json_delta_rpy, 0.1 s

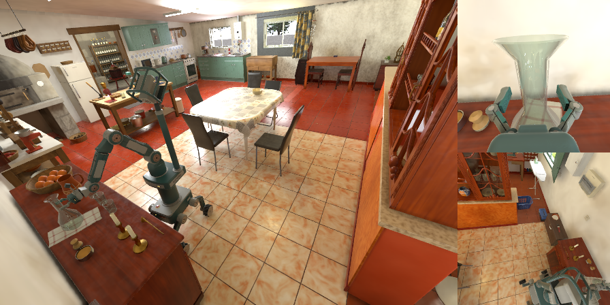R 680 -128 189, 98 -19 0, -19 -98 1, 70. Base. Camera 921 1210 1000, -73 -39 -56, -41 91 -10

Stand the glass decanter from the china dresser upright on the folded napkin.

{"arm": {"position": {"x": -8.5, "y": 1.5, "z": 2.3}}}
